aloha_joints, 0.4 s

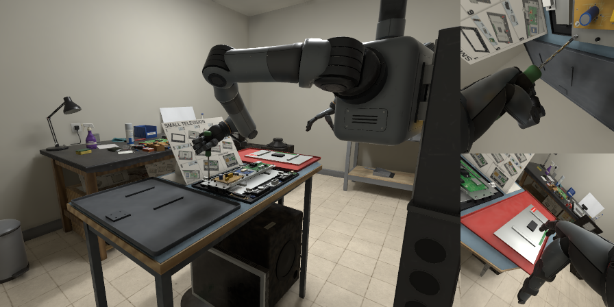R joints 79 120 -103 114 109 -29 -13, 469 -515 183, 0 0 -100, 98 21 0, 96, tips 17 -26 116, 31 121 114, 6 122 115, -20 122 111. L joints 89 44 -110 98 53 -107 47, 576 263 178, -28 93 -25, -91 -17 37, 0, tips 23 -36 94, 25 -43 67, 6 -40 66, -13 -37 59. Torso joints 727. Base. Camera -163 804 370, 70 -68 -22, -70 -72 -1
[1.546, 0.760, -1.928, 1.705, 0.923, -1.862, 0.817, 0.00, 0.023, -0.036, 0.094, 0.025, -0.043, 0.067, 0.006, -0.040, 0.066, -0.013, -0.037, 0.059, 1.387, 2.092, -1.790, 1.995, 1.907, -0.504, -0.221, 1.00, 0.017, -0.026, 0.116, 0.031, 0.121, 0.114, 0.006, 0.122, 0.115, -0.020, 0.122, 0.111, 0.727, 0.000, 0.000, 0.000]

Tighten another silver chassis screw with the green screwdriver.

[1.539, 0.758, -1.929, 1.707, 0.920, -1.861, 0.825, 0.00, 0.023, -0.036, 0.094, 0.025, -0.045, 0.064, 0.006, -0.040, 0.059, -0.013, -0.038, 0.057, 1.387, 2.092, -1.791, 1.994, 1.908, -0.504, -0.222, 1.00, 0.016, -0.030, 0.114, 0.030, 0.121, 0.114, 0.006, 0.122, 0.115, -0.020, 0.122, 0.111, 0.727, 0.000, 0.000, 0.000]
